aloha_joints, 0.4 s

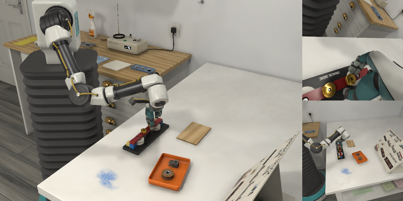R joints 20 34 87 72 -108 -85, 417 -337 62, 0 1 -100, -10 99 1, 39, tips 15 20 124, 23 74 126, 6 74 125, -10 40 66, -22 39 59. Torso joints 443. Base. Camera 364 -1542 825, 4 88 -47, 100 -4 1
[0.358, 0.585, 1.516, 1.259, -1.893, -1.487, 0.40, 0.015, 0.020, 0.124, 0.023, 0.074, 0.126, 0.006, 0.074, 0.125, -0.010, 0.040, 0.066, -0.022, 0.039, 0.059, 0.443, 0.000, 0.000, 0.000]

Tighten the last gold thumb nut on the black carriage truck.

[0.358, 0.584, 1.517, 1.256, -1.892, -1.481, 0.31, 0.015, 0.025, 0.124, 0.023, 0.069, 0.126, 0.006, 0.070, 0.125, -0.010, 0.041, 0.066, -0.021, 0.039, 0.059, 0.443, 0.000, 0.000, 0.000]
